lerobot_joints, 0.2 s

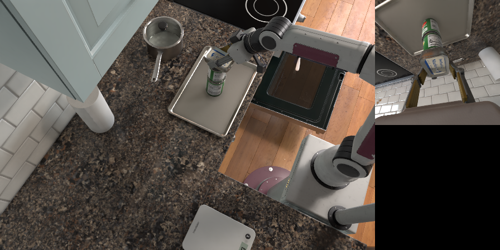R joints 9 8 98 1 39 -2, 596 -91 241, 57 -8 -82, 15 99 0, 65. Camera 419 516 1083, 17 -35 -92, -89 -45 1
{"j1.pos": 9.4, "j2.pos": 7.8, "j3.pos": 98.4, "j4.pos": 1.2, "j5.pos": 39.0, "j6.pos": -1.6, "grip.pos": 45}

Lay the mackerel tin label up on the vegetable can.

{"j1.pos": 9.6, "j2.pos": 8.3, "j3.pos": 100.4, "j4.pos": 0.5, "j5.pos": 36.4, "j6.pos": -0.5, "grip.pos": 36}
